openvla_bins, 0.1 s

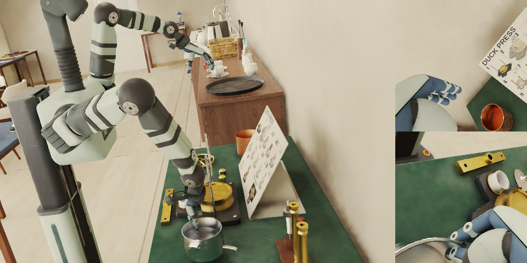R -6 295 1190, 21 97 7, -19 -3 98, 0, tips 12 34 104, 21 42 106, 5 44 105, -8 34 50. L 12 -259 1595, 15 93 35, -99 14 7, 81, tips 13 10 103, 18 -89 104, 3 -89 105, -11 -90 102. Base. Camera 759, -15 -93 -34

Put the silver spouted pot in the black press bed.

128 128 128 128 128 128 0 128 128 128 128 128 128 128 128 128 128 128 128 128 128 128 128 128 128 255 128 128 128 128 128 128 128 128 128 128 128 128 128 128 128
